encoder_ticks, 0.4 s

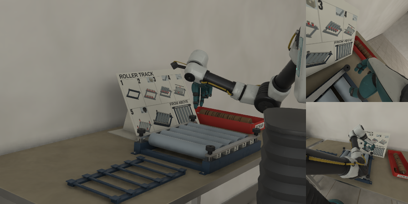R joints 19 39 91 -1 -110 84, 404 -563 153, -1 0 -100, -13 -99 0, 49, tips 15 15 124, 24 79 125, 6 79 125, -10 40 66, -21 39 60. Torso joints 428. Base. Camera 219 1360 532, 19 -96 -19, -98 -20 5
2262,2490,3079,2039,796,3005,49,15,15,124,24,79,125,6,79,125,-10,40,66,-21,39,60,428,0,0,2048

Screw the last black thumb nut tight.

2197,2507,3221,2081,779,2961,95,15,-12,123,24,103,125,6,106,125,-10,40,66,-21,39,60,428,0,0,2048
